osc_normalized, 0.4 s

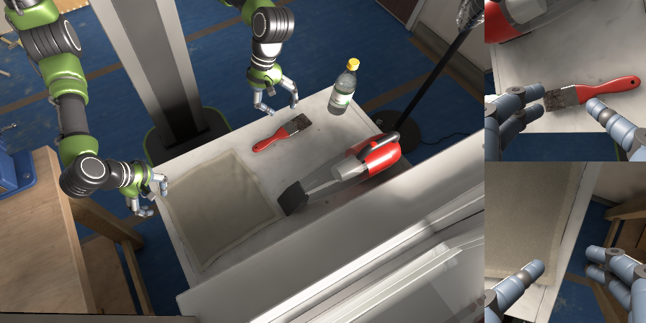R 488 -192 865, 18 6 -98, 40 -92 2, 43, tips 0 -31 146, 12 30 147, -12 30 147. L 432 235 945, 37 29 -89, -25 -89 -39, 44, tips 0 31 146, 12 -30 147, -12 -30 147. Camera 866 -78 1633, -43 18 -89, 46 89 -5

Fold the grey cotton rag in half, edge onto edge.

[-0.118, 0.126, -0.015, 0.023, -0.047, -0.250, 0.31, 0.000, 0.000, 0.000, 0.000, 0.000, 0.000, 0.000, 0.000, 0.000, -0.019, -0.497, -0.271, -0.317, 0.064, 0.307, 0.30, 0.000, 0.000, 0.000, 0.000, 0.000, 0.000, 0.000, 0.000, 0.000]
